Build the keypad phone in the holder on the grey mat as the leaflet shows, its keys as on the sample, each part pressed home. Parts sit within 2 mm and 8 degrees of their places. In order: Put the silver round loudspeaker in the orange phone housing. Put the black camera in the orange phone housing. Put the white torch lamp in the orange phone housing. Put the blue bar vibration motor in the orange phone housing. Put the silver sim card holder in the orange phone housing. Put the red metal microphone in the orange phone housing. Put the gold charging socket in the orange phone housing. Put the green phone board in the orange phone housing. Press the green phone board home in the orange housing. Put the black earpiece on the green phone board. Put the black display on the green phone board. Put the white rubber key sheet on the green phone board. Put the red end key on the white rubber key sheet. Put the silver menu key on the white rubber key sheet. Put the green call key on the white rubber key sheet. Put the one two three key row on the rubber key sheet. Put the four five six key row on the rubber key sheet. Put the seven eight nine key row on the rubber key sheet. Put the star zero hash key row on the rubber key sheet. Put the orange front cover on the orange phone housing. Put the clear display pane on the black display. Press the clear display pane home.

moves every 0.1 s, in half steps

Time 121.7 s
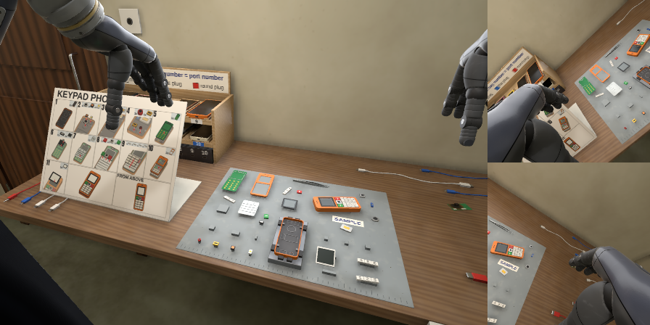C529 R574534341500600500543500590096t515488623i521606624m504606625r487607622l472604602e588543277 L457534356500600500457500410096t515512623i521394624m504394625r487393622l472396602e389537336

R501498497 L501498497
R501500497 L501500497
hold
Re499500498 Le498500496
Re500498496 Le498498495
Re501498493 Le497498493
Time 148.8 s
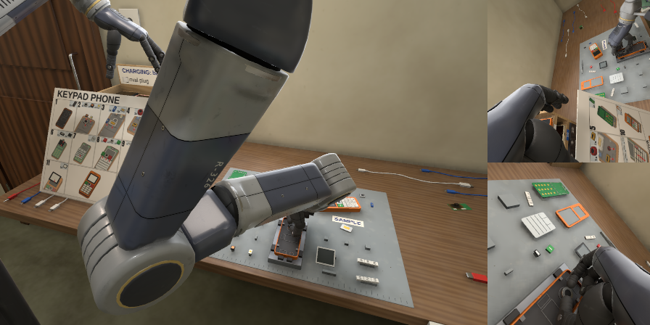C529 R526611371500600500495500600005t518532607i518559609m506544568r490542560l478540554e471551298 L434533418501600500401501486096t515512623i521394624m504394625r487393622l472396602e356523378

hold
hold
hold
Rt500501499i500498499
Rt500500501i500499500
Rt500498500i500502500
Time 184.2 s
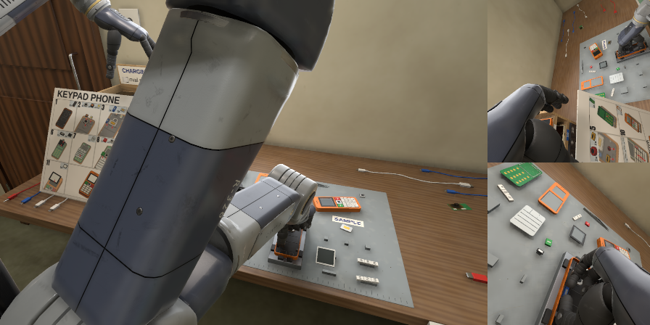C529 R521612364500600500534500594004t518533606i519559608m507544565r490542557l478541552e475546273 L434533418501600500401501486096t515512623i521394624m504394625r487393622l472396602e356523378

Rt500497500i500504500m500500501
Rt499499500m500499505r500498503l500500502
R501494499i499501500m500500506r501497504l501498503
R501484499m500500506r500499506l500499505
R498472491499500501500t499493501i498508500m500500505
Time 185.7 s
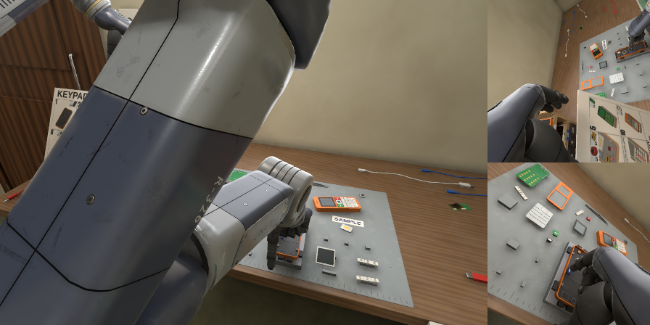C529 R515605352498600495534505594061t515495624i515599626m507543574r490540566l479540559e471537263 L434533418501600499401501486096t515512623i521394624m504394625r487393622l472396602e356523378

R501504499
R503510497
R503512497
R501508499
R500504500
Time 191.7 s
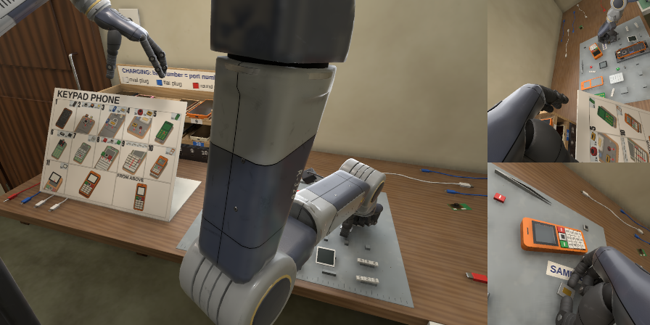C529 R562617375500600500558500581005t518532606i518561608m507544571r490540563l479539556e496558295 L434533418501600500401501486096t515512623i521394624m504394625r487393622l472396602e356523378

Rm500500497r500500497l500500498
Rm500500497r500500497l500501498
hold
R500492497m500500497r500501498l500501498
R500482497500498500500
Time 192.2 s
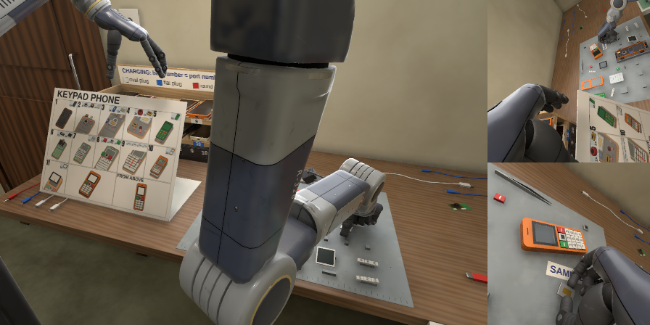C529 R562616375500600500558500581005t518532606i518561608m507544566r490540559l478540553e496558295 L434533418501600500401501486096t515512623i521394624m504394625r487393622l472396602e356523378

R492468494500494500500
R478456490500490500500m500501499r500501499l500501499
R453452483500486500500
R429456474500482500500
R414468469501482501500
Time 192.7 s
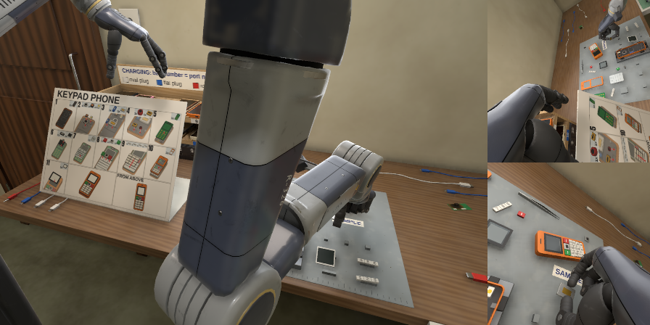C529 R552605372501600500549500587006t518532606i518561608m507545564r490541557l478541552e490556289 L434533418501600499401501486096t515512623i521394624m504394625r487393622l472396602e356523378

R409482466501482501500e449472446
R410498465500482500500e449466446
R416510468499482501500
R432520475499484501500
R457528482500488500500
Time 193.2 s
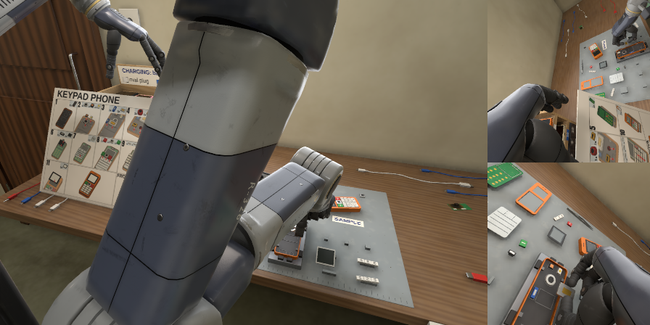C529 R529605364500600500534500594006t518532606i518561608m507545564r490541557l478541552e478548274 L434533418501600500401501486096t515512623i521394624m504394625r487393622l472396602e356523378

R479528492501492501500
R495520497
R501510499
hold
hold
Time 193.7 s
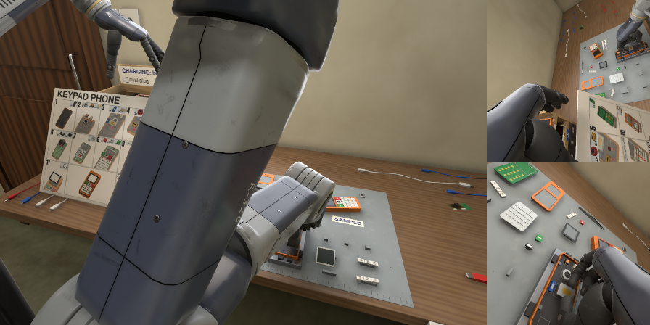C529 R526610363500600500531500595006t518532606i518561608m507545564r490541557l478541552e478547273 L434533418501600500401501486096t515512623i521394624m504394625r487393622l472396602e356523378

hold
R501506499500502500500
R501512499500504500500
hold
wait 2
R499500499
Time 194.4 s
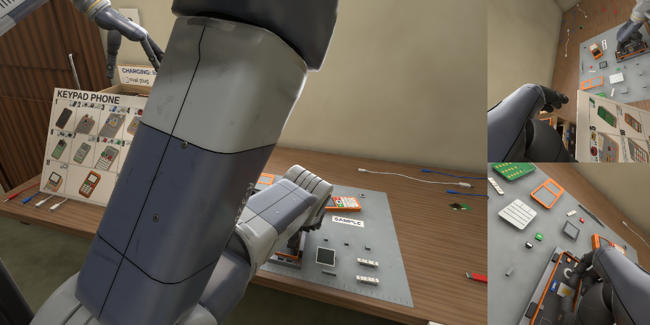C529 R526612363500600500533500595006t518532606i518561608m507545564r490541557l478541552e478547273 L434533418501600500401501486096t515512623i521394624m504394625r487393622l472396602e356523378

hold
hold
hold
R500500497t500502499i500497499
Rt501500500i500499500
Rt500498500i500502500
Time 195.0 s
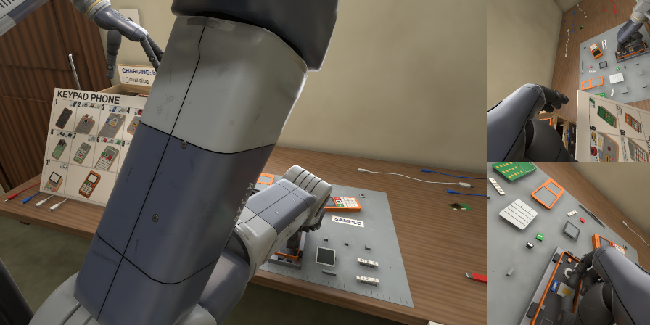C529 R526612363500600500533500595006t518532607i518561608m507545564r490541557l478541552e478547273 L434533418501600500401501486096t515512623i521394624m504394625r487393622l472396602e356523378

Rt500497501i500503500
Rt500498500
Rt500499500m500499505r500498503l501498503
R501494499m500499507r500499506
R501484499m500499507l500498505
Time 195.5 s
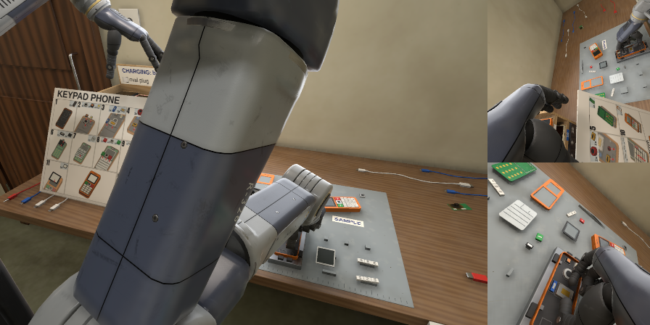C529 R526611363500600500533500595009t518529607i518564608m507543570r490540561l479539554e478547273 L434533418501600500401501486096t515512623i521394624m504394625r487393622l472396602e356523378

R499472493497500500500t499493500i499508500m500500505r500500504l500499504
R493464483491500502500t497487502i497516502r500500503
R485468465493500504500t497485509i497523514m499500502
R479480449496500501500t498480516i498524517r500500502l500500502
R479492449t500477515i500519513
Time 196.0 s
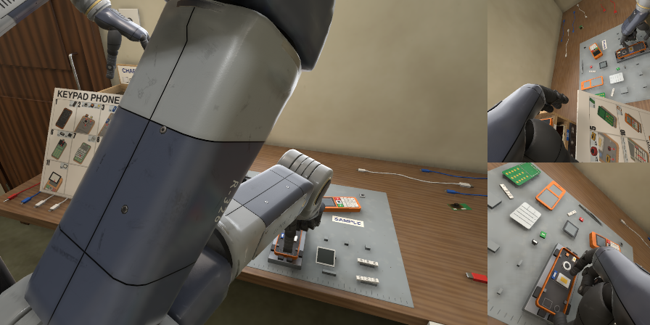C529 R522604355499600495533505594044t515509620i515592624m506543574r490540566l478539559e474543269 L434533418501600499401501486096t515512623i521394624m504394625r487393622l472396602e356523378

R487500464t503482509
R494502478t501491502i500504500
Rt499497500
hold
hold
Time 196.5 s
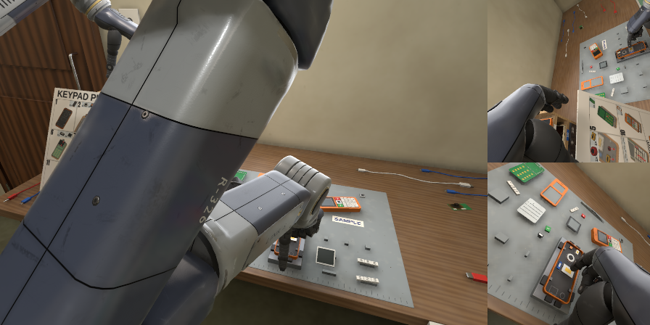C529 R521604351499600495533505594061t515495625i515599625m506543574r490540566l478539559e472539265 L434533418501600499401501486096t515512623i521394624m504394625r487393622l472396602e356523378

hold
hold
hold
R499500496
hold
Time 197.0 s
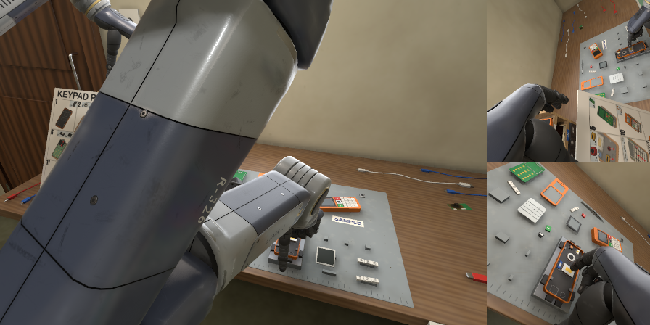C529 R520604351499600495533505594061t515495624i515599625m506543574r490540566l478539559e472539264 L434533418501600500401501486096t515512623i521394624m504394625r487393622l472396602e356523378

R499500499
hold
hold
R502508496
R502514496
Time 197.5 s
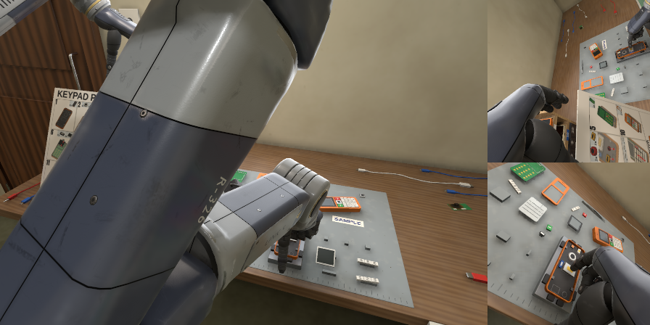C529 R520605350499600495533505594061t515495624i515599625m506543574r490540566l478539559e472539264 L434533418501600500401501486096t515512623i521394624m504394625r487393622l472396602e356523378

R502514496
R503510497
hold
R500502500
R501502501
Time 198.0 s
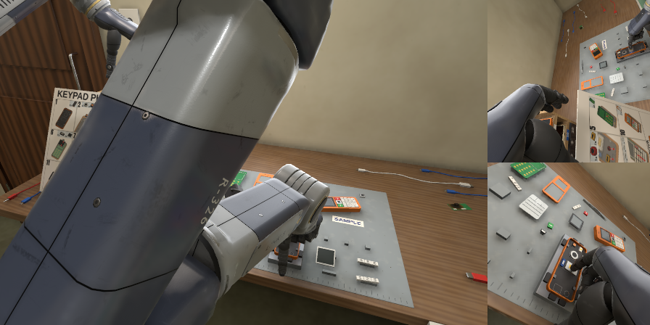C529 R521607351499600495533505594061t515495624i514599625m506543574r490540566l478539559e473539264 L434533418501600500401501486096t515512623i521394624m504394625r487393622l472396602e356523378

R503500503
R501496501
R501490499i501500500
R500482497
R500476497
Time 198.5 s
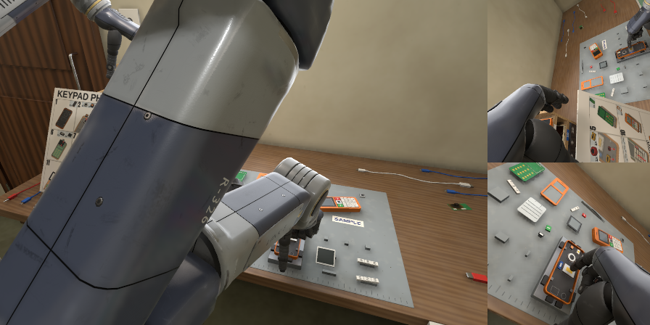C529 R521604351499600495533505594061t515495624i515598625m506543574r490540566l478539559e472539265 L434533418501600500401501486096t515512623i521394624m504394625r487393622l472396602e356523378

R500484497
R500494497
hold
hold
hold
hold
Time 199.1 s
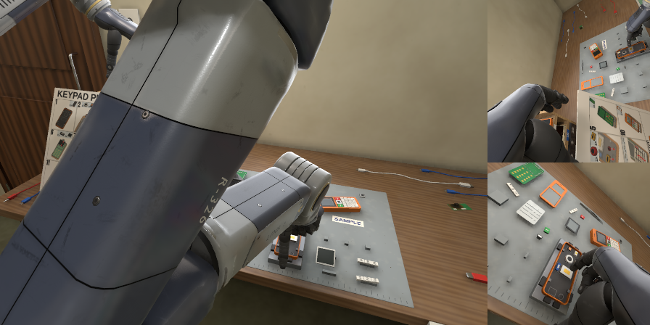C529 R521603351499600495533505594061t515495624i515598625m506543574r490540566l478539559e472539265 L434533418501600500401501486096t515512623i521394624m504394625r487393622l472396602e356523378

R499514496
R499524493
R500522494
R502512496
R501506499
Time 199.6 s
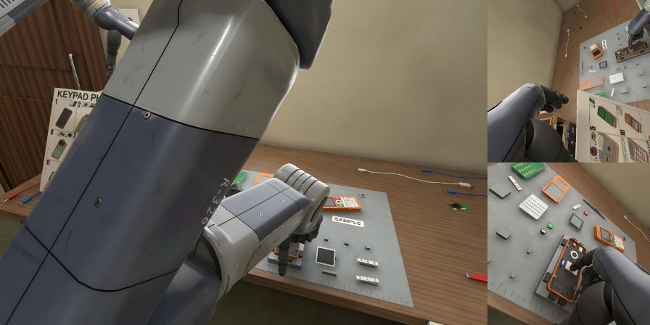C529 R521607351499600495533505594061t515495624i516598625m506543574r490540566l478539559e473539264 L434533418501600500401501486096t515512623i521394624m504394625r487393622l472396602e356523378

hold
R501502501i499500500
R503502503
R501498501i499501500e495504507
R501492499e493500507
R501482499i500501500
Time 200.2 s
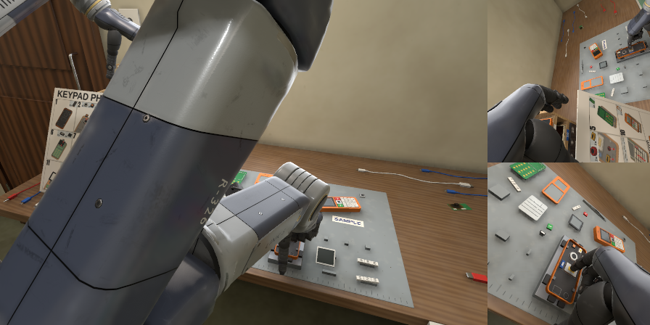C529 R521606351499600495533505594061t515495624i514599625m506543574r490540566l478539559e472539265 L434533418501600499401501486096t515512623i521394624m504394625r487393622l472396602e356523378

R499476499
R499484499
hold
hold
hold
hold
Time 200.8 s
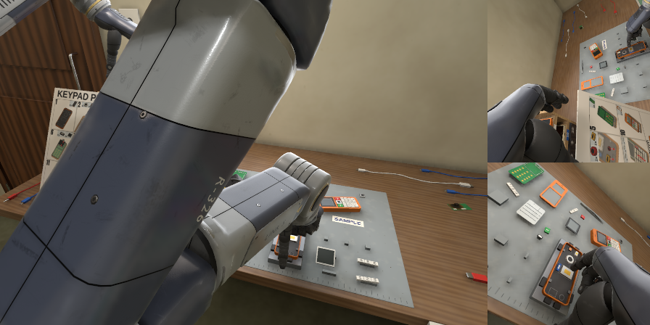C529 R521603351499600495533505594062t515495624i515599625m506543574r490540566l478539559e472539265 L434533418501600499401501486096t515512623i521394624m504394625r487393622l472396602e356523378

R481494503501488501500t500504500i500495500
R457490509501476501500t500509499i500488496
R437492516503468500500t500511495i500488494
R421498522503462500500t500511490i501488486
R412502524504460502500t501512483i502489485
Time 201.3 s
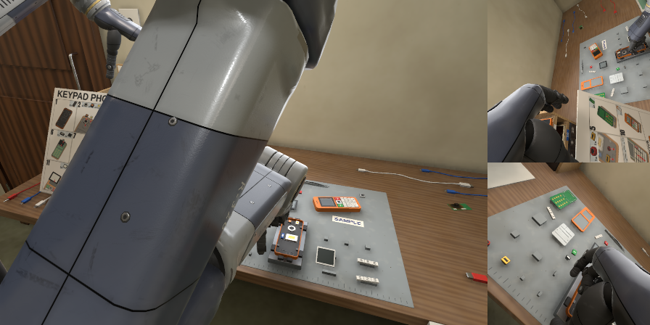C529 R505602356499600497506504600039t515509618i515582616m506543574r490540566l478539559e476538261 L434533418501600500401501486096t515512623i521394624m504394625r487393622l472396602e356523378

R411504523504462502500t501511486i501489489
R412506522503462500500t501512491i501490495
R412510522503460500500t501511497i501491499e528520510
R412516522503460500500t501512499i501488500e529524517
R417522518501462501500i501489500e533526522
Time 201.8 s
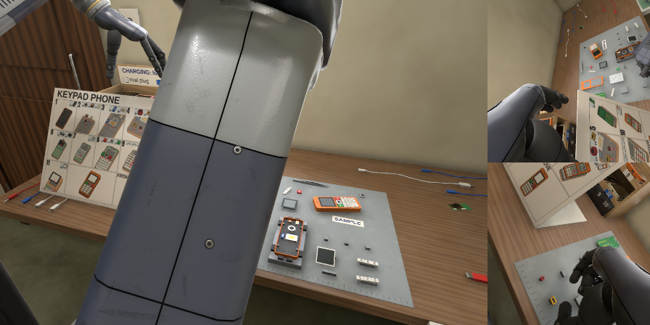C529 R480605363500600499469501595013t517526606i517566608m506543574r490540566l478539559e484543262 L434533418501600500401501486096t515512623i521394624m504394625r487393622l472396602e356523378

R438528512501466501500i501495500
R461530508504472502500t501503500i501496500
R481524503t500501500i500499499
R497518500501496501500t500499499i501493498m500500499r500500499l501501499
Rt500499500i500499500m500500501r499500500l501500500
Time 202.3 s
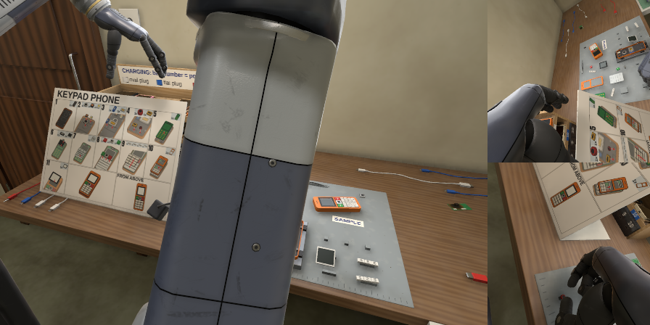C529 R472612365500600500453500588006t517530606i519559607m506543573r490540566l479539559e490547266 L434533418501600500401501486096t515512623i521394624m504394625r487393622l472396602e356523378

R501502499t500502499i500498499m500500501
Rt501509497i501494497m500501498r500501498l500500499
Rt500502500i499500500m500501500r500501500l500500501
Rt500503499i500497499m500500499r500500499l500500499
Rt500498502i499505502m500500502r500500501l500500501
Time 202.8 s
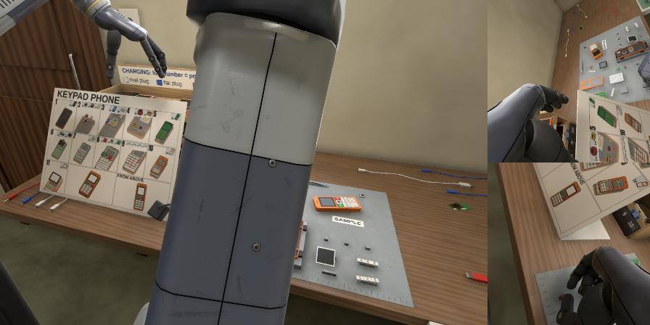C529 R472612365500600500454500589001t518534605i519557606m506543573r490540565l479539559e491547267 L434533418501600500401501486096t515512623i521394624m504394625r487393622l472396602e356523378

R501498499
Rr500500501
hold
hold
R503508495
R505516493
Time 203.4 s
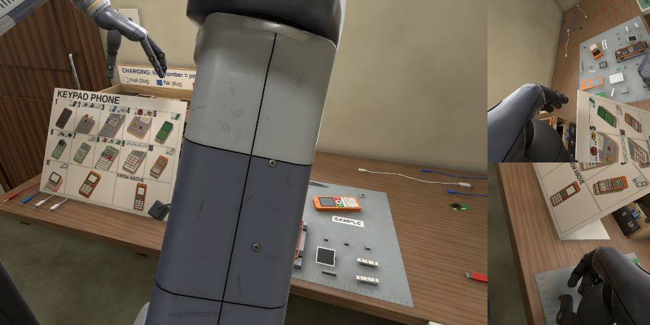C529 R473612365500600500454500589004t518534606i518560607m506544574r490540566l478539560e491547267 L434533418501600500401501486096t515512623i521394624m504394625r487393622l472396602e356523378

R503516495
R500510497
R500506497
hold
R501500499
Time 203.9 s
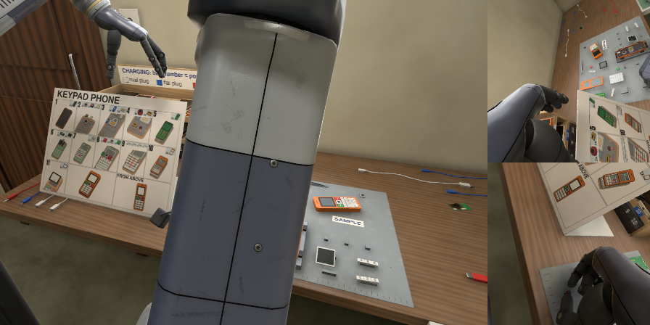C529 R473615364500600500454500589004t518534606i518560607m506544574r490540566l478539560e491547267 L434533418501600500401501486096t515512623i521394624m504394625r487393622l472396602e356523378

hold
Rt499504500i500496500
Rt500505500
Ri501495500
Rt500502500i500495500
Rt500501500i501495500
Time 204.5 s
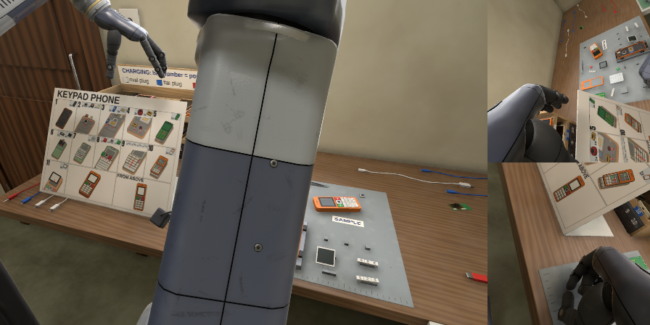C529 R473615364500600500454500589000t518538606i519556608m506543574r490540566l478539560e491547267 L434533418501600500401501486096t515512623i521394624m504394625r487393622l472396602e356523378

Ri501495500
Rt500499499i500499499
Rt500502497i500497497m500500497r500500497l501500498
hold
Rt501504498i501496498m500500497r500500497l501500497
